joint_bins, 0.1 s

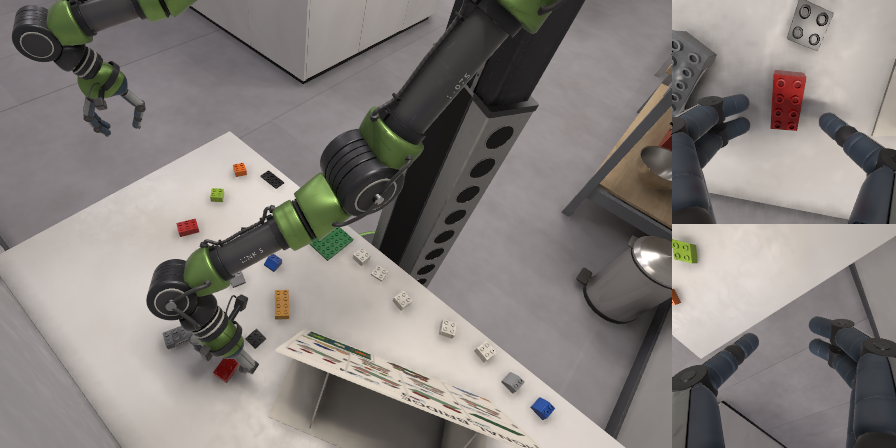R joints 0 51 24 -1 -116 -1, 647 -226 963, -1 0 -100, 100 1 -1, 46, tips 0 -33 146, 12 31 146, -12 31 146. L joints 6 23 46 -31 -95 -49, 520 321 806, 0 -1 -100, -68 74 0, 62, tips 0 41 140, 12 -38 141, -12 -38 141. Torso joints 776. Base. Camera 488 618 1629, -28 -54 -80, -94 33 11

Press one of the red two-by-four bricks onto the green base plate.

128 127 130 128 127 128 94 128 128 128 128 128 128 128 128 128 128 128 128 128 128 128 102 128 128 130 128 128 131 128 128 131 128 128 128 128
